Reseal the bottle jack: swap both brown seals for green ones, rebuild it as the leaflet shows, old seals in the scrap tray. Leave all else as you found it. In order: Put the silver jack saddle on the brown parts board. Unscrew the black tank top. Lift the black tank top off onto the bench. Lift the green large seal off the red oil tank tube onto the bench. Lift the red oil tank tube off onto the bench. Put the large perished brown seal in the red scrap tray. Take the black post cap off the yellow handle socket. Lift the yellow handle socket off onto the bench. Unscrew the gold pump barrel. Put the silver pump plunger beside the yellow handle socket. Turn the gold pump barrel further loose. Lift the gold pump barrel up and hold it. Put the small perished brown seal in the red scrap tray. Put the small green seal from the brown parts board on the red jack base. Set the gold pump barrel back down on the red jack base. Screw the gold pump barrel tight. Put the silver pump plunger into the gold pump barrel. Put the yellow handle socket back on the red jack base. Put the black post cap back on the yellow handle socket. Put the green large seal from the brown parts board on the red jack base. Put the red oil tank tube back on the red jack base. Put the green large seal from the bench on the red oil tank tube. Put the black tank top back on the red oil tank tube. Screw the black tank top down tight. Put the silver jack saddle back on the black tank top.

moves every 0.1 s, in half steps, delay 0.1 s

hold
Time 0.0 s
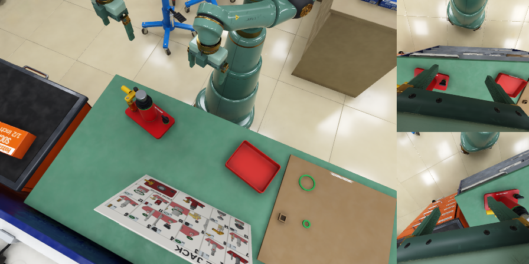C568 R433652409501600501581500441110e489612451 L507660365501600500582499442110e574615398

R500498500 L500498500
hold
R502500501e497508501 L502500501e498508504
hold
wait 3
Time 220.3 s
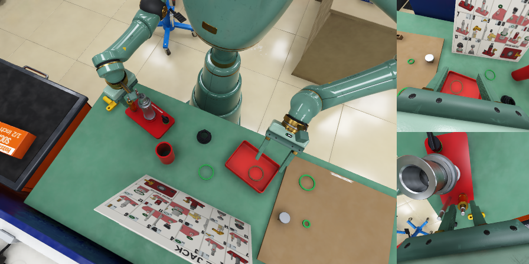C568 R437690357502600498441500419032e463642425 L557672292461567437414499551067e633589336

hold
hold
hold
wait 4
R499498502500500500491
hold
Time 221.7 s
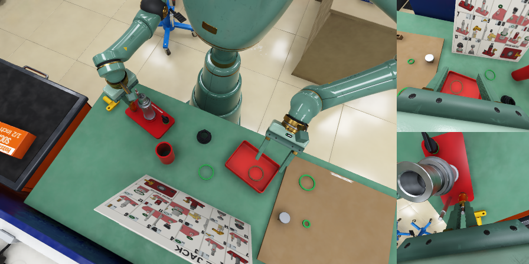C568 R437689357501600499437499422011e464642425 L557672292461567437414499551067e633589336

hold
R500500500500500500495
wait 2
R500496500
R500494500
R499490502
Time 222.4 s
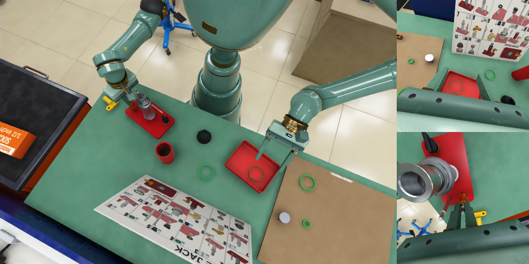C568 R437689357501600499437500422010e464642424 L557672292461567437414499551067e633589336

R499488502
R499488502
R500492500
hold
R502498501
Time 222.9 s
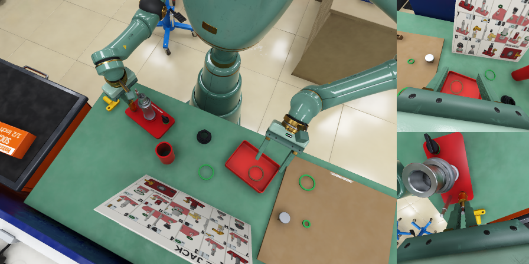C568 R437687357501600499437500422010e463642425 L557672292461567437414499551067e633589336

hold
hold
R500494500
R500486500
R499478502
R499474502
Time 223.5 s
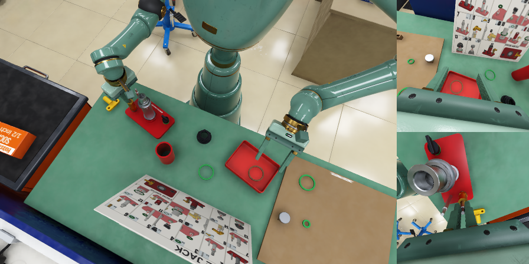C568 R437685357501600499437499422010e462642425 L557672292461567437414499551067e633589336

R500472500
R500472500
R502472501
R503472499
R500472500
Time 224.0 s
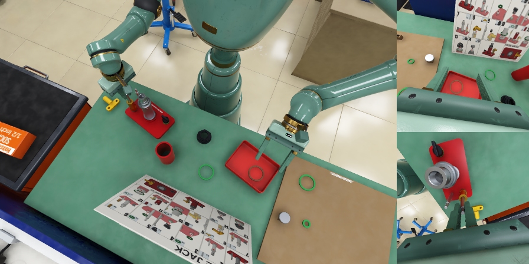C568 R437678357500600499437499422010e459641425 L557672292461567437414499551067e633589336

R500472500
R498476499
R498482499
hold
hold
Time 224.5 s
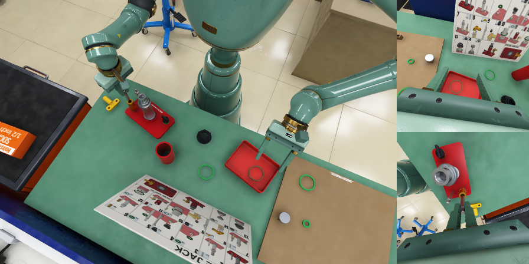C568 R437672357501600499437499422010e454639425 L557672292461567437414499551067e633589336

hold
R494500508
R489502515
R483506525
R476508531
R473508534
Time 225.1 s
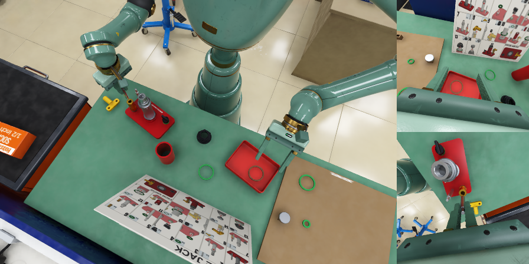C568 R435673360501600499437499422010e453640427 L557672292461567437414499551067e633589336

R473510534
R473508532
R476510531
R486518524
R492528518
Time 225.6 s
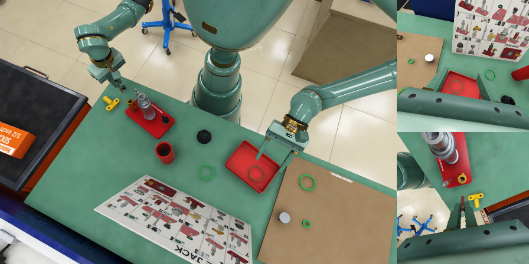C568 R428675368501600499437499422010e450642434 L557672292461567437414499551067e633589336

R496534514
R495534513
R496536516
R494534515
R498536510
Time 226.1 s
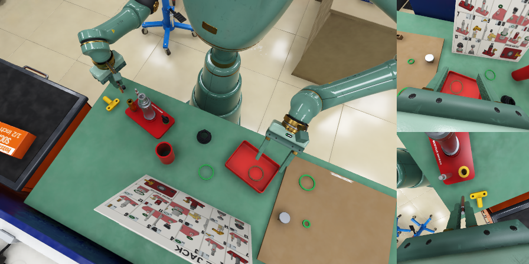C568 R426684372501600499437500422010e455645437 L557672292461567437414499551067e633589336

R501536503
R502538501
R501536498
R500528500
R500520500
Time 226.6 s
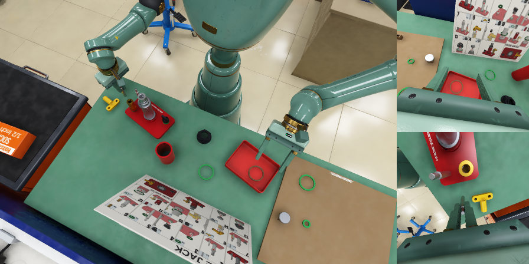C568 R426694373501600499437500422010e461647437 L557672292461567437414499551067e633589336

R499510502
hold
hold
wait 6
R500500500
R500502500
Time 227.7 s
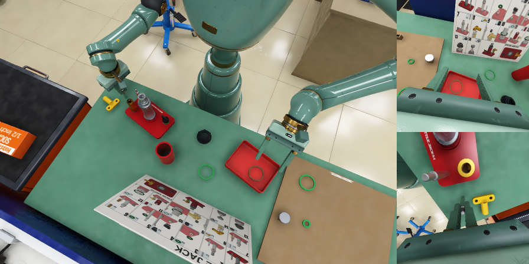C568 R426697373501600499437500422010e462647436 L557672292461567437414499551067e633589336

R499504502
R499504502
R500504500
R500504500
R500504500
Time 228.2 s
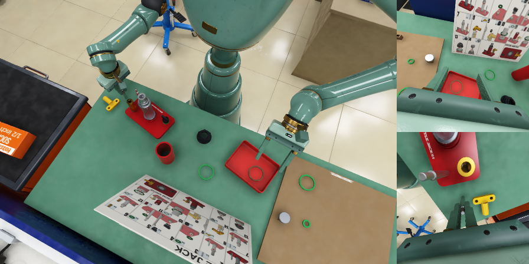C568 R426698373501600499437500422010e462647436 L557672292461567437414499551067e633589336

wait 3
R500500500
hold
R500500500
hold
hold
R499502502500500500515
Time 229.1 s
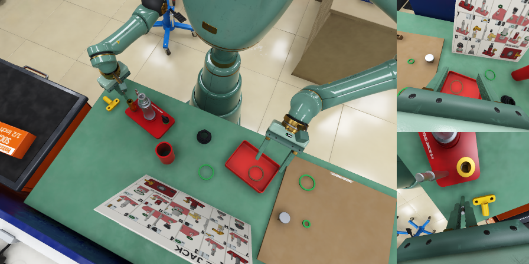C568 R426699373501600499437500422010e463647436 L557672292461567437414499551067e633589336

R499502502500500500507
hold
hold
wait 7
R500498500500500500515
hold
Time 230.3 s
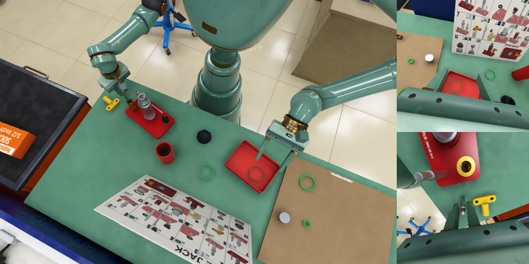C568 R426699373501600499437500422017e463647436 L557672292461567437414499551067e633589336

hold
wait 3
R502494501
R502484501
R502474501
R499468502
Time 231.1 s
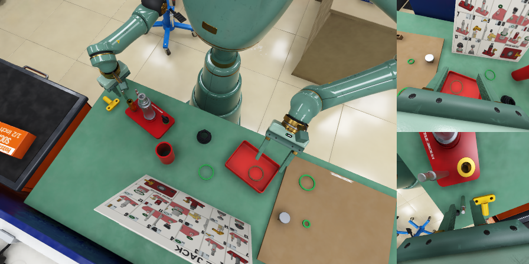C568 R426697373501600499437500422032e462647436 L557672292461567437414499551067e633589336

R499464502
R500464500
R501472498
R500480500
hold
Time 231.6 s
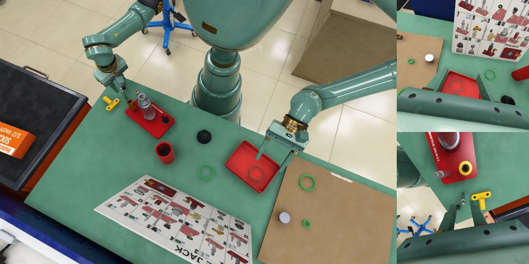C568 R426689373500600499437499422032e459646437 L557672292461567437414499551067e633589336

hold
hold
R505496493500502500500
R510494482
R518492473500502500500
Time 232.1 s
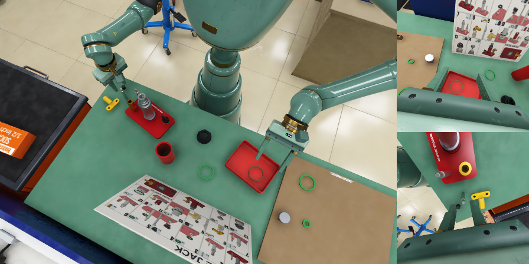C568 R426688373501600499437500423032e458646437 L557672292461567437414499551067e633589336

R525490465500504500500
R527488461500504500500
R527490461499504497500
R525496461498506495500
R526504463497508492500
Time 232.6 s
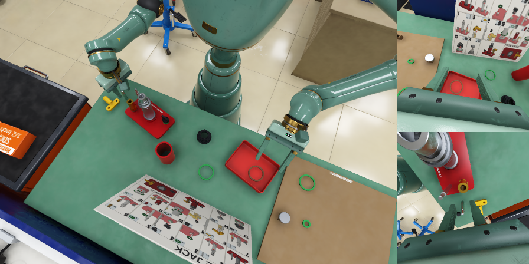C568 R432685364501600499434500424032e460644430 L557672292461567437414499551067e633589336

R524506469495508491500
R517506479496506494500
R508502490497502497500
R503500497
hold
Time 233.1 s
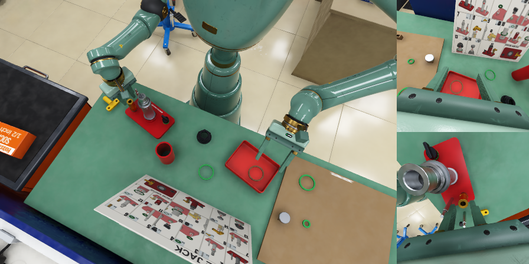C568 R437687357507600496430502428032e464642424 L557672292461567437414499551067e633589336

hold
R500498500503520499500
R499500502503544499500
R500500500505572498500
R500500500505590498500e528496486
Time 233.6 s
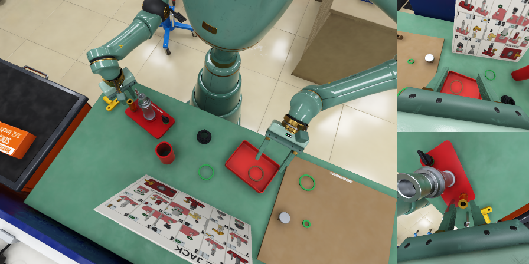C568 R437687357507600496417504444032e466642423 L557672292461567437414499551067e633589336

R500498500507598499500e516496492
R500500500507600499500e505500498
R500500500507602499500e500500500
R502500501505602498500e502500501
R500498500506600496500e503500499
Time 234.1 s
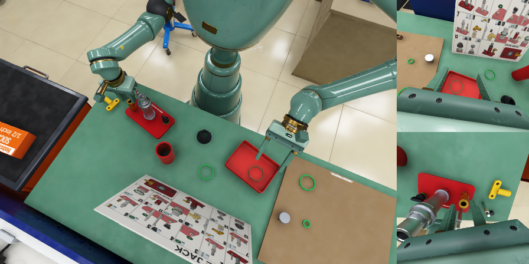C568 R436687357505600496405506531032e469641421 L557672292461567437414499551067e633589336

R500500500506600496500e501500498
R500500500508602497500e498500499
R499498502507602499500e502500501
R499498502507600499500e499500502
R500498500505600498500e497500503
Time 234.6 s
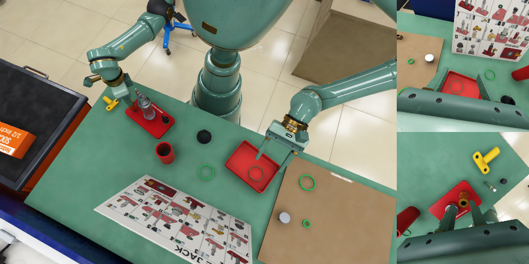C568 R435687357505600497467504594032e470641421 L557672292461567437414499551067e633589336

R500500500506602496500e495500502
R500500500506602496500e497500501
R499500502508600497500e501500498
R499498502507600499500e503500497
R500498500507602499500e500500500
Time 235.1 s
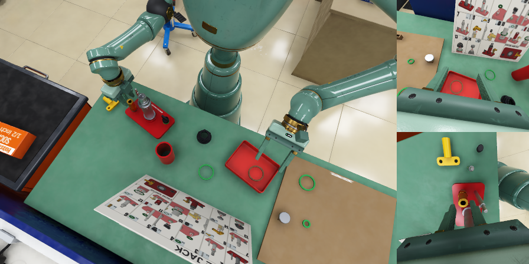C568 R435687358506600498554498584032e469641421 L557672292461567437414499551067e633589336

R501498498506602496500e500500500
R500500500506602496500e501500498
R500500500506600496500e499500502
R500500500507600499500e497500501
R499500502507600499500e497500503
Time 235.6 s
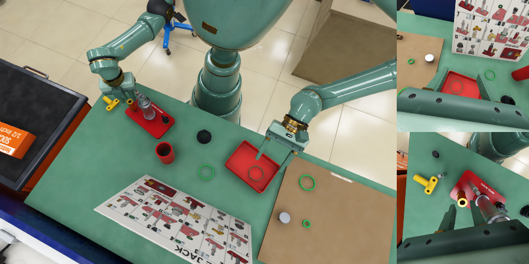C568 R436687359507600498599493508032e470641421 L557672292461567437414499551067e633589336

R499500502506602496500e499500502
R499500502506598496500e503500499
R502500501505582498500e500500500
R502498501503560499500
R500498500501532498500e502500501
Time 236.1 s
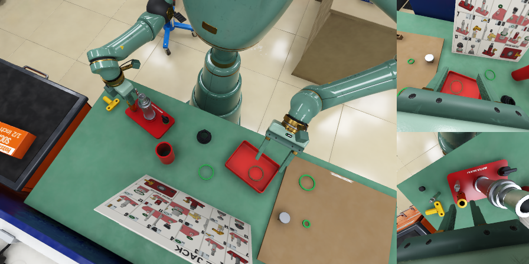C568 R437687358507600498573493432032e469641421 L557672292461567437414499551067e633589336

R502500501
R499500502
hold
hold
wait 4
R500504500
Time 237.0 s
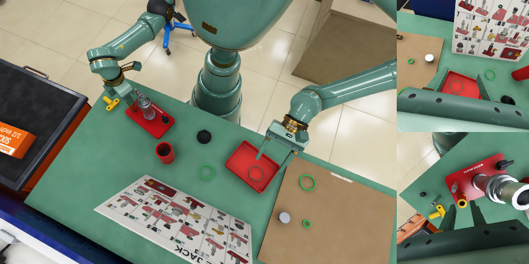C568 R437687358508600498567493426032e470641421 L557672292461567437414499551067e633589336

R500508500
R502514501e499502502
R502518501
R499520502
R500520500
